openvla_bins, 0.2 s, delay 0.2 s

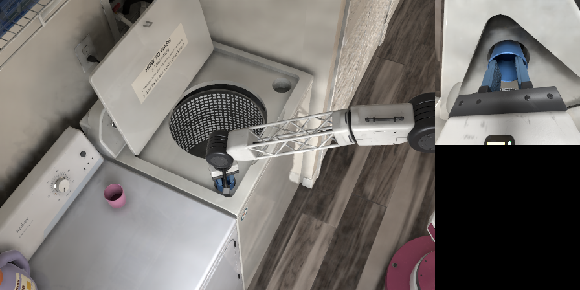R 26 117 1717, 8 55 83, -95 28 -10, 30. Camera 1497, -8 -56 -83

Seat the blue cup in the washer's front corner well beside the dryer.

128 131 131 128 128 128 54
